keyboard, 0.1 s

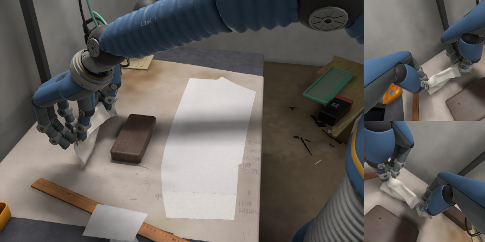R -241 607 915, -3 100 -2, -99 -3 11, 0, tips 27 62 199, 37 86 201, 6 81 200, -22 81 194. L -275 579 739, 0 100 4, 96 1 -28, 0, tips 26 -63 199, 37 -86 201, 7 -82 199, -22 -81 194. Camera 1497, 0 60 80, 100 0 0

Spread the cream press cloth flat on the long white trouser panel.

R> d1 r4 w2 L> f2
